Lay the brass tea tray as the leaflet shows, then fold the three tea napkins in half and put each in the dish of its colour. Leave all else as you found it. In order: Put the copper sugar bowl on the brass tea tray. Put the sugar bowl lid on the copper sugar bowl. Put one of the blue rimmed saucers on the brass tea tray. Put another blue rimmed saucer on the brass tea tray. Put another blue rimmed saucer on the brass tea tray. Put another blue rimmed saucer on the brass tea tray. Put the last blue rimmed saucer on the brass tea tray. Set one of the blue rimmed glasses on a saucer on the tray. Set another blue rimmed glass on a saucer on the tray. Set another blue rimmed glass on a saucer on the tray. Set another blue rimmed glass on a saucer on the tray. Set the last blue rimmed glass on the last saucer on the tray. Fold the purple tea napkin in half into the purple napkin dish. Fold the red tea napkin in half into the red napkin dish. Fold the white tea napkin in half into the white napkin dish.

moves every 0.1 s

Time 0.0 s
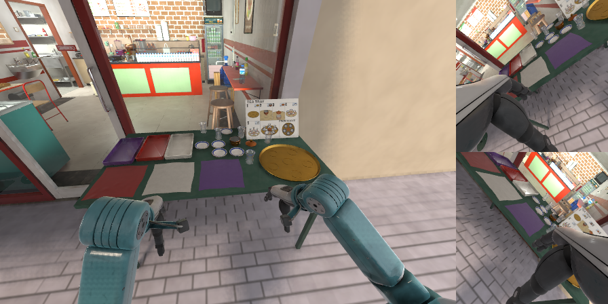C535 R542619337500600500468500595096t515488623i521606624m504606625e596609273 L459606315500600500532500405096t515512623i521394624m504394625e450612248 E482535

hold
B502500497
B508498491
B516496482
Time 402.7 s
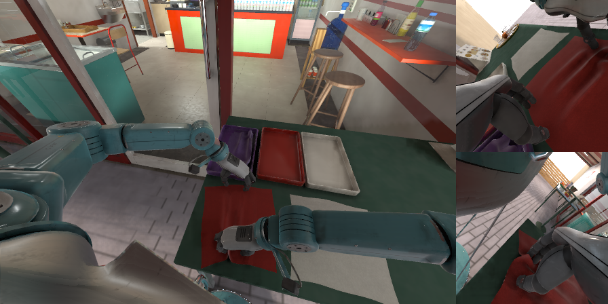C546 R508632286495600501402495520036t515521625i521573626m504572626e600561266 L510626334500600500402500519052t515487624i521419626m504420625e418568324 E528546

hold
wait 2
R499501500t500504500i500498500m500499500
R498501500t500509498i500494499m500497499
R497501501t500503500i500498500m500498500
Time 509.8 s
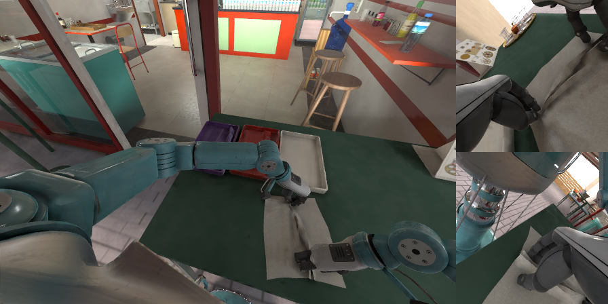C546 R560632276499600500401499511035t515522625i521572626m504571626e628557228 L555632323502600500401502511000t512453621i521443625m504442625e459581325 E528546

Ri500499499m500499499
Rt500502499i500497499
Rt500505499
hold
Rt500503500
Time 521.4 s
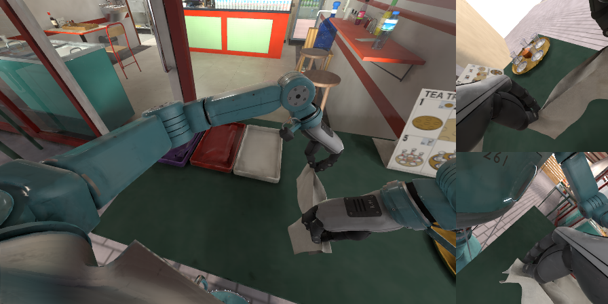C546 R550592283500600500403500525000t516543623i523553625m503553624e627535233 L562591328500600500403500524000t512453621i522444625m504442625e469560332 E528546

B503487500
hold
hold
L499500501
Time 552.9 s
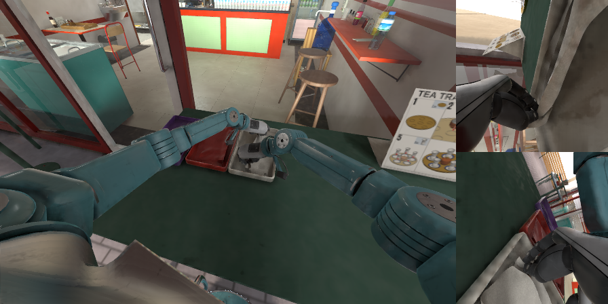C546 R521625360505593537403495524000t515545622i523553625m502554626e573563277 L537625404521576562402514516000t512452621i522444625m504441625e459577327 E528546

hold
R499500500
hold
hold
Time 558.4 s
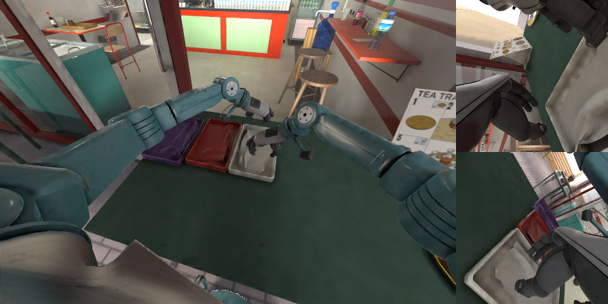C546 R535612359510597524403503524051t515514624i521580625m504580625e578554277 L533603397515585551402507518035t515478625i521429625m504428626e450564333 E528546

R515515508498500491500t501498500i500502500m500502500
R515515509498500492500t500493500i500507500m500507500
R515514508498500492500t500493500i500507500m500507500
R510514503
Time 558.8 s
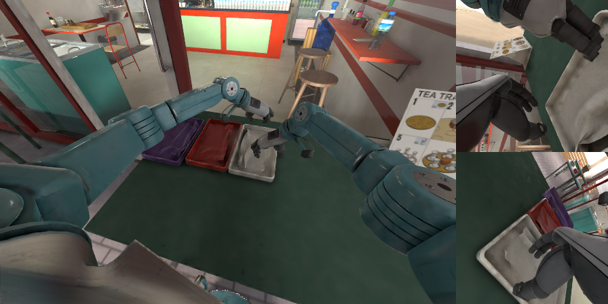C546 R541618362520596521404515524065t515507624i521588625m504587625e566555280 L533603397515585551402507518035t515478625i521429625m504428626e450564333 E528546

R505514498
R504514496 L500500500
R503513496
R502513496
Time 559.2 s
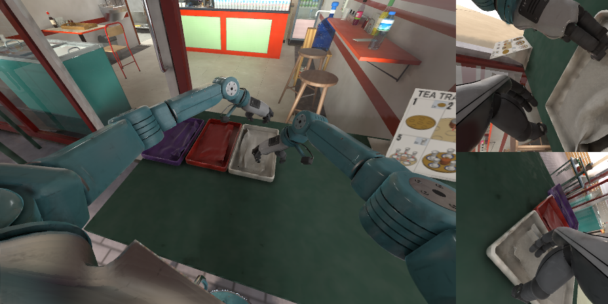C546 R543624360521595521404516524069t515505624i521589625m504589625e567558279 L533603397515585551402507518035t515478625i521429625m504428626e449564333 E528546

R501513495
R503509494
R505505493
R504502493e520498496
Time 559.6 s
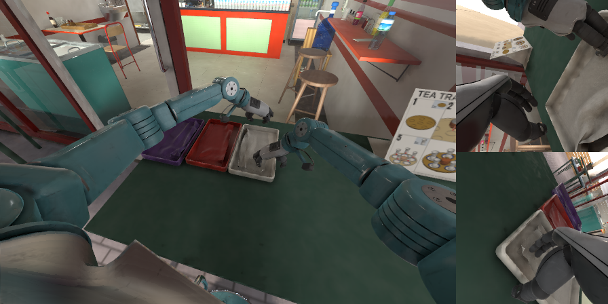C546 R544627358521595522404516524069t515505624i521589625m504589625e572560278 L533603397515585551402507518035t515478625i521429625m504428626e449565333 E528546

R503501493
R503501493
R503500494
R504500494
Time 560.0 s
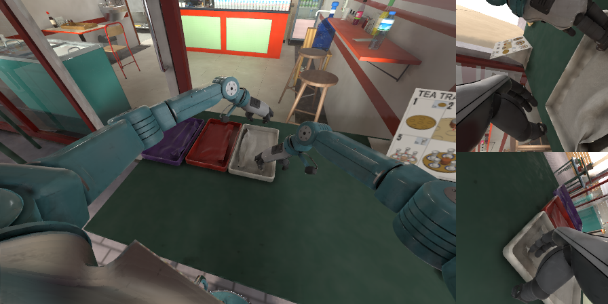C546 R545627355521595522404515524069t515505624i521589625m504589625e579559276 L533602397515585551402507518035t515478625i521429625m504428626e449564333 E528546

R503500494
R503501495
R502501496
R503501496e505504496
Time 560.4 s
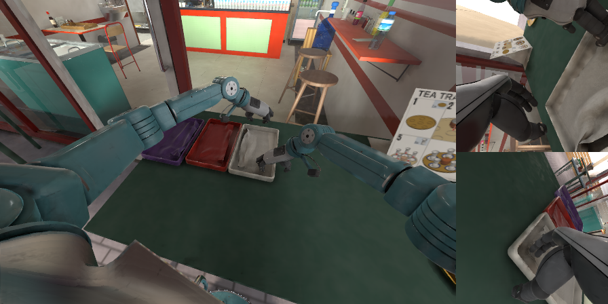C546 R547627353521595522404516524069t515505624i521589625m504589625e582559275 L533602397515585551402507518035t515478625i521429625m504428626e449564333 E528546

R502501496e505506496
R502502496
R502502496
R501502498
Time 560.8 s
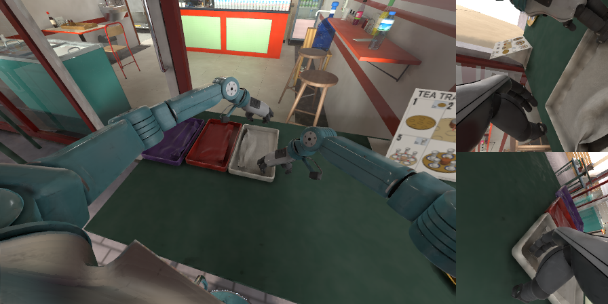C546 R547628351521595522404516524069t515505624i521589625m504589625e585561274 L533603397515585551402507518035t515478625i521429625m504428626e449565333 E528546

R501502499
R500502499
hold
hold
R500498500
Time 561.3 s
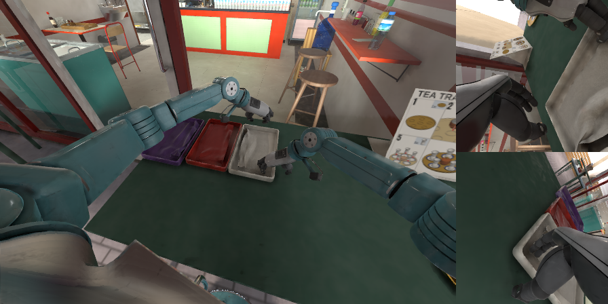C546 R547628351521595522404515524069t515505624i521589625m504589625e585561273 L533603397515585551402507518035t515478625i521429625m504428626e449565333 E528546

R500495500
R500492501
R499491501t500498500i500501500m500501500
R497485502500500501500t500497500i500502500m500502500
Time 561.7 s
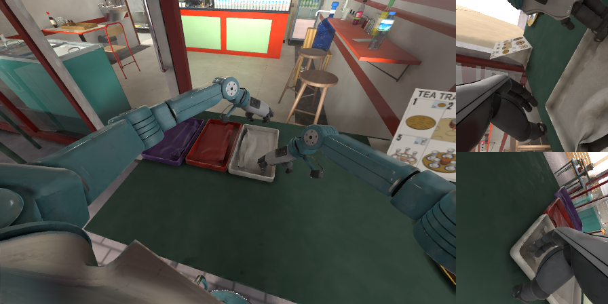C546 R547626351521595521404515524070t515505624i521590625m504589625e586560274 L533603397515585551402507518035t515478625i521429625m504428626e449565333 E528546

R494478503501500502500t500498500i500501500m500501500
R492474503501500503500t500497500i500503500m500503500
R491475502501500504500t500498500i500502500m500502500
R487476499501500505500t500496500i500504500m500504500
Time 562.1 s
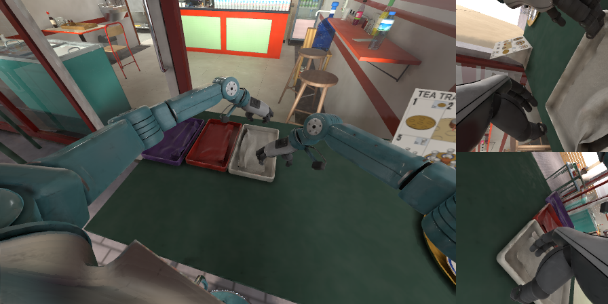C546 R544616352517596523404511524075t515502624i521592625m504592625e587556274 L533603397515585551402507518035t515478625i521429625m504428626e449565333 E528546

R483479496502500507500t500498500i500501500m500502500
R480480495502500507500t500496500i500504500m500504500e508493498
R481480495502500507500t500498500i500502500m500502500e507492498
R481480494502500507500t500496500i500504500m500504500
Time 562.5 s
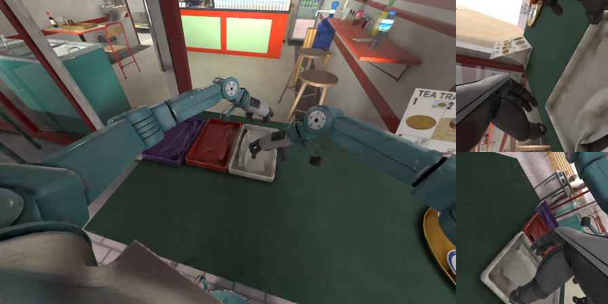C546 R536607351508596525403502525083t515498624i521596625m504596625e590553273 L533602397515585551402507518035t515478625i521429625m504428626e449564333 E528546

R482481494501500507500
R489488496501500505500
hold
hold
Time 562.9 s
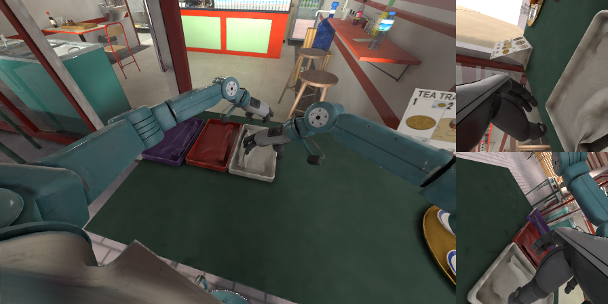C546 R531602349501596527403495525088t515495624i521598625m504598625e592552272 L533603397515585551402507518035t515478625i521429625m504428626e449565333 E528546

hold
R501499498499500500500t500499500i500501500m500501500 L497498499t500502500i500498500m500498500
R503497497t500498500i500502500m500502500 L494495498
R505494496499500500500 L491492496499500501500t500504500i500496500m500496500
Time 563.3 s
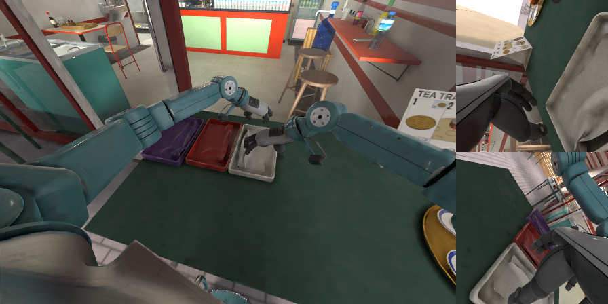C546 R532601348501597526403495525091t515494624i522600625m504599625e592552272 L531601397515585551402507517038t515480625i521427625m504427626e448564333 E528546

R506493494m500502500 L490491495498501501500t500502500i500498500m500498500
R508493493499500500500t500499500i500501500m500502500 L487490494t501506500i500494500m500494500
R509493492498500501500t500498500i500502500m500502500 L485488493498501501500t501502500i500498500m500499500
R510491490498500501500m500503500 L483488492497501501500t500506500i500494500m500494500
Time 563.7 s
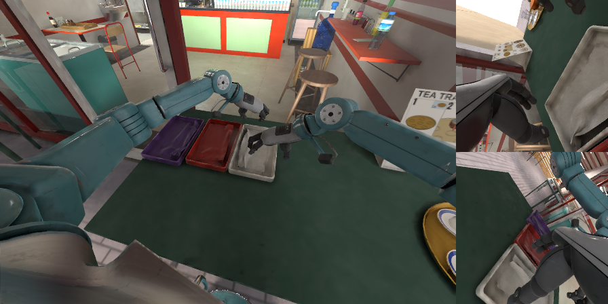C546 R535598345501597524403494525095t515492624i522602625m504601625e596551270 L526597394514586548402506519046t515484625i522422625m504423626e442563333 E528546

R511490489498500500500m500502500 L482487491497501501500t500501500i500499500m500499500e480491500
R512490488498500500500t500499500i500501500m500502500 L479488489497501501500t500507500i500494500m500493500
R512490486497500501500t500498499m500502500 L476489487497501502500t500502500i500499500m500499500
R514491484497500501500e516492489 L474490485496501502500t500507500i500493500m500494500
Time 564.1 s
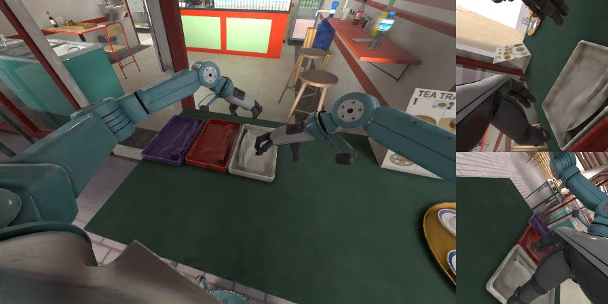C546 R540594339500598521403494525096t515490624i522603625m504604625e602549267 L517592389513588545402505520055t515488625i522418625m504418626e433560332 E528546

R515491483497499500500i500502499 L473490484496501502500t500502500i500498500m500498500
R515491482 L472491483496501502500t500507500i500493500m500493500
R515490481498500500500 L472492482496501502500t500502500i499498500m500498500
R516491481497500500500m500501500 L472492481496501502500t500507500i499493500m500493500
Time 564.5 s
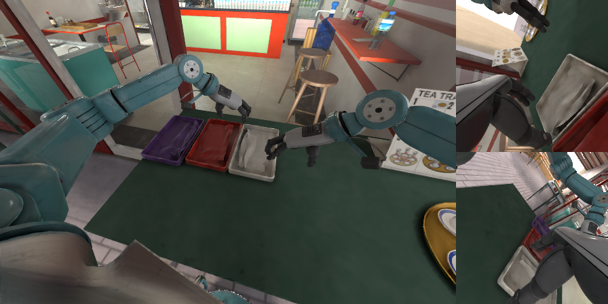C546 R547590332500598518403495525096t515489623i521600626m504605625e609546261 L505588381512591540402503521066t515493625i521413625m504413626e422557329 E528546

R516491480497500500500i500504499m501500500 L472492480495501502500t500503500i500497500m500497500
R515492480497500500500t501499500i500505498m500501500 L472493480495501502500t500508500i500492500m500492500
R515491480497500500500t501500501i500504499m500499500 L472493480495501502500t500503500i500497500m500497500
R515492480t500499500i500503499m500501500 L472494479496501502500t500508500i500493500m500492500
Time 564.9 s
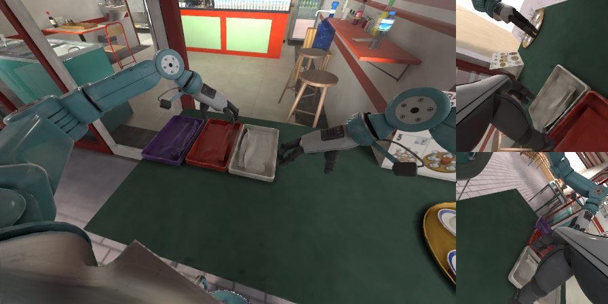C546 R553586323500599515403496525096t515488623i521603625m504605625e615544255 L493585372510594534402502522079t515500625i521406626m504406626e411555324 E528546

R515492479498500500500e514493482 L472494479496501502500t500504500i500497500m500496500
R515493479497500500500 L472495479495501502500t500508499i500494500m500491499
R515494480 L473496479495501502500t500504499m500496499
R514495481498500499500 L475497480496501501500t500507499i500493499m500493500
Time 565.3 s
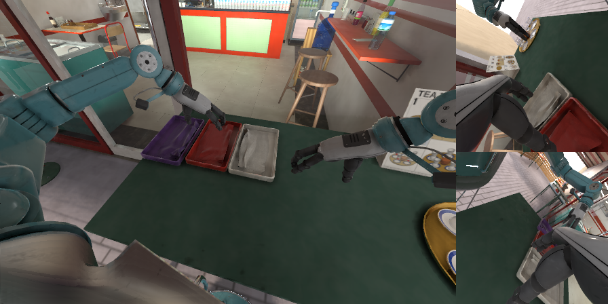C546 R560584315500599512403497525096t515488623i521605624m504606625e621542247 L482583363508596528403501523093t515507624i521399625m504399625e401551317 E528546

R513496481498500499500 L476497480496501501500t500502500i500497500m500498500
R511497483498499499500 L478498482496501502500t500504499i500496499m500496500
R510498484 L480499483496501502500t500501500i500499500m500499500
R510499486498500500500 L483499485t500502499i500498499m500498500
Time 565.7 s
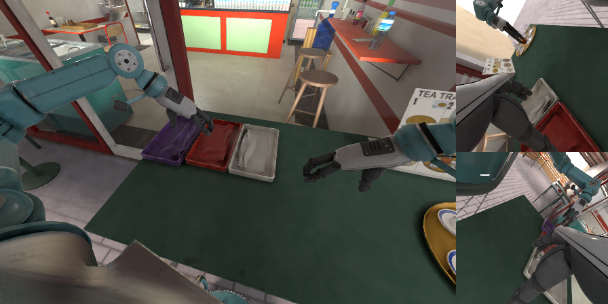C546 R565582308502599510403499524096t515488623i521605624m504606625e625542241 L473582355507597524403501524096t515511623i521395625m504395625e393547310 E528546

R509499488 L485499486497500501500
R507499490 L487499488
R506499491499500499500 L489499490498500501500
R505500492 L491500491498501501500
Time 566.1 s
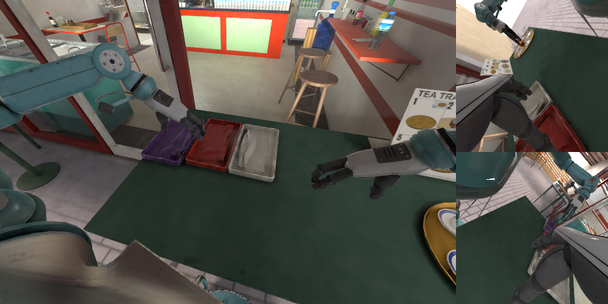C546 R567582304502600509403500525096t515488623i521605624m504606625e627542236 L468582350505598521403500524096t515512623i521394624m504394625e389543305 E528546

R504500494 L493500493
hold
R501500499 L499500499
hold
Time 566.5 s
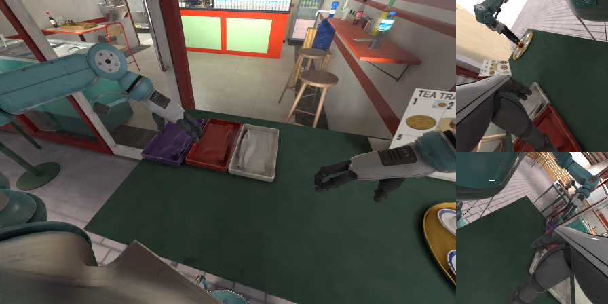C546 R568582302502600509403500525096t515488623i521605624m504606625e628542235 L467582349505598520403500525096t515512623i521394624m504394625e388542303 E528546

R500500500
hold
hold
hold
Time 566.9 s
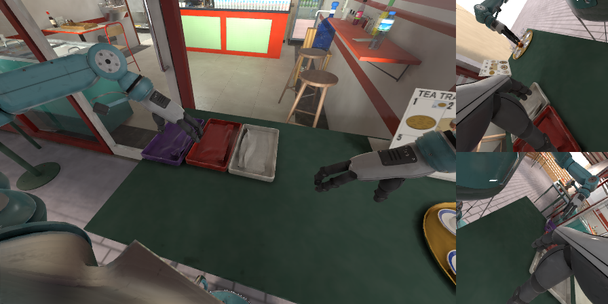C546 R568582302502600509403500525096t515488623i521605624m504606625e628542235 L467582349505598520403500525096t515512623i521394624m504394625e388542303 E528546

hold
hold
hold
hold
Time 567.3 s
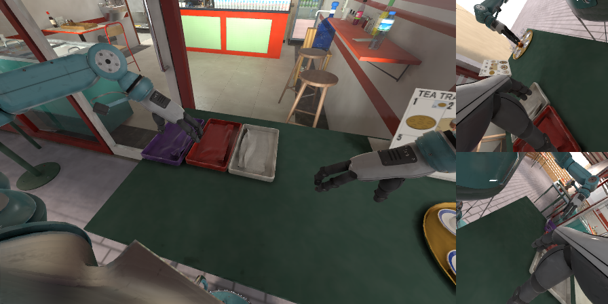C546 R568582302502600509403500525096t515488623i521605624m504606625e628542235 L467582349505598520403500525096t515512623i521394624m504394625e388542303 E528546

done
